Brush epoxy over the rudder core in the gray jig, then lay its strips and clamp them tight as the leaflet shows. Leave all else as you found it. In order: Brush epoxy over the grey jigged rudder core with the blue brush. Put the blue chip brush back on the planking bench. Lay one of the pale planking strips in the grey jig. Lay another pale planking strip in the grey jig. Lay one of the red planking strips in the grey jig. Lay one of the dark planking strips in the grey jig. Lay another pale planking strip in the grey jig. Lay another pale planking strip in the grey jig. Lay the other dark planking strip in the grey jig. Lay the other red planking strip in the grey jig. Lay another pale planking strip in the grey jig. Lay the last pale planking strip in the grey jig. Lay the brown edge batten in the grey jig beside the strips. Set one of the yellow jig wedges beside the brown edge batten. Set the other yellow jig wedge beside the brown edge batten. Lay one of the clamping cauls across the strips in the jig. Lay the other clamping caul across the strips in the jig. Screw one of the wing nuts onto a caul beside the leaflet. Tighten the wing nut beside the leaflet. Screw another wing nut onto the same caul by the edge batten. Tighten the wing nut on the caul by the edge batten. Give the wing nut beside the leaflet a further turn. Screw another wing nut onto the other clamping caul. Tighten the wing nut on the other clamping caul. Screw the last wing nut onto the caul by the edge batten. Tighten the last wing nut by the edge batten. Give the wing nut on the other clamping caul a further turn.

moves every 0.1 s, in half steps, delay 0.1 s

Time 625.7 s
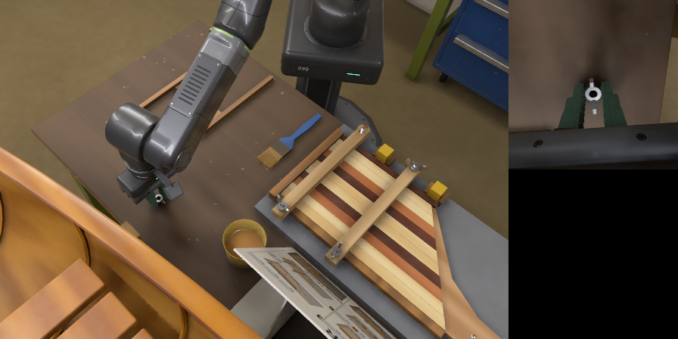C558 R453711361500600500431500428017e507601416

hold
hold
R524484510
R549466518501494502500
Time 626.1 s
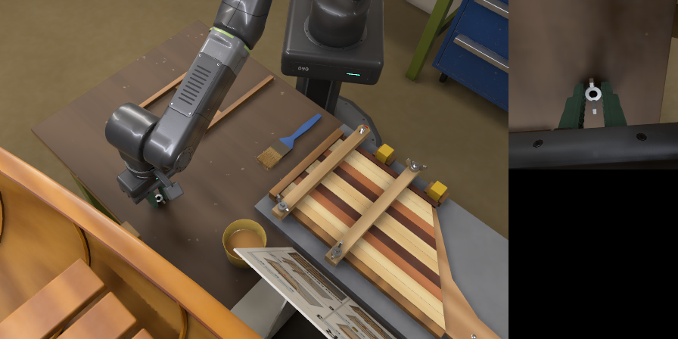C558 R454710361501600500431500428017e508599416

R571448524501474502500
R583440529500450500500
R588438532500434500500
R590442531502428499500
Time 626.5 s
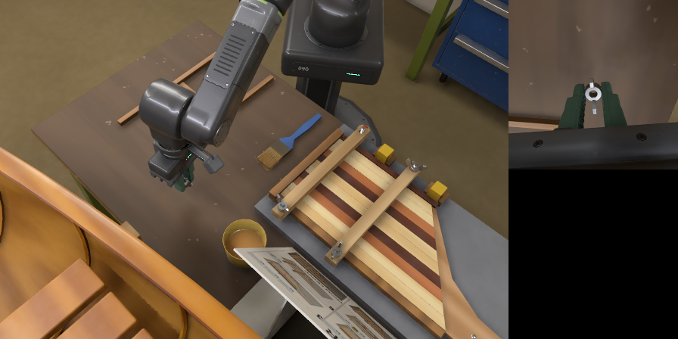C558 R471698367499600500458499409017e520585425

R594450532501426498500
R599460535501424498500
R601472536500424500500
R603484535500426500500
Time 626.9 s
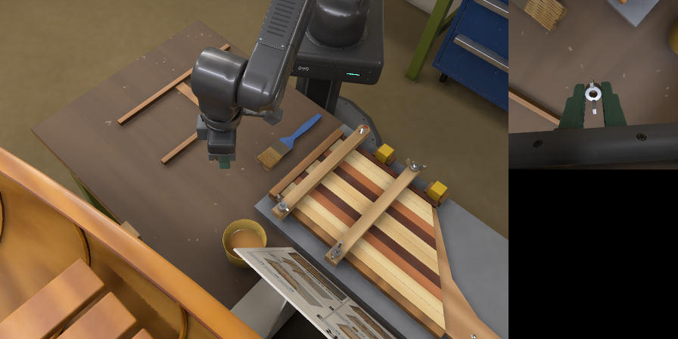C558 R492690374499600500514500401017e533574435

R606494537502426499500
R606498537501426498500
R606498537499426498500
R604498537499424498500
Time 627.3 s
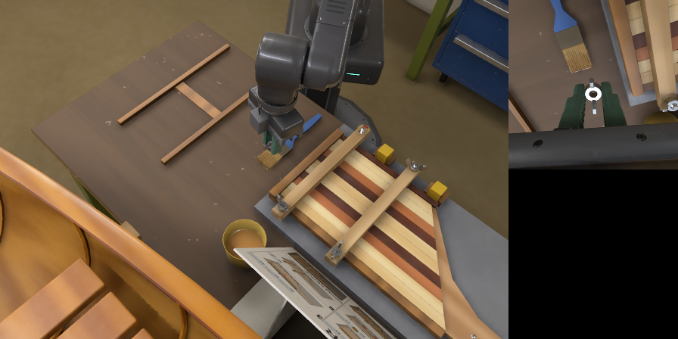C558 R515689382500600500565500424017e545567443

R604498537500424500500
R604498537500426500500
R604498537501426498500
R603500535501430498500
